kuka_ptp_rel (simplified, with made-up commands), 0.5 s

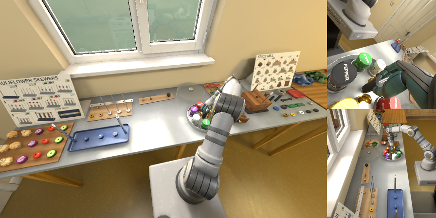R joints 37 44 -8 69 29 99 -143, 411 -229 82, -1 2 -100, -9 100 2, 18, tips 11 24 104, 18 56 105, 4 54 105. Torso joints 446. Base. Camera 16 142 635, 64 -13 -75, -20 -98 0

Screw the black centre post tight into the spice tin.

PTP_REL {A1 -1.47, A2 -20.93, A3 -5.06, A4 33.00, A5 19.26, A6 -36.94, A7 30.79}
GRIP(2.5)
SET_thumb({thumb_x 1.4, thumb_y 5.8, thumb_z -2.1})
SET_index({index_x -0.5, index_y -3.3, index_z -1.2})
SET_middle({middle_x -0.2, middle_y -1.2, middle_z -1.4})
